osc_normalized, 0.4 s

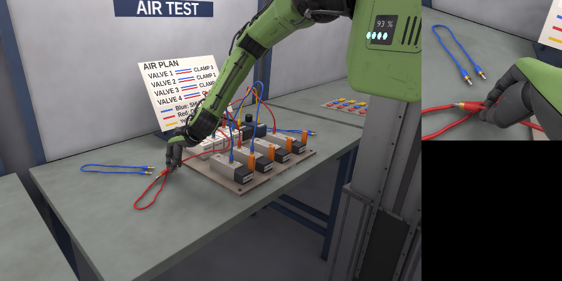R 213 -578 896, 27 -3 -96, -3 -100 2, 0, tips 20 37 125, 21 56 126, 6 33 91, -12 42 110. Base. Camera 574 213 1361, -50 -77 -39, -84 55 0

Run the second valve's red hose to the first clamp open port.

[-0.002, 0.004, 0.259, 0.000, 0.000, 0.000, 1.00, 0.000, 0.000, 0.000, 0.000, 0.000, 0.000, 0.000, 0.000, 0.000, 0.000, 0.000, 0.000, 0.000, 0.000, 0.000]
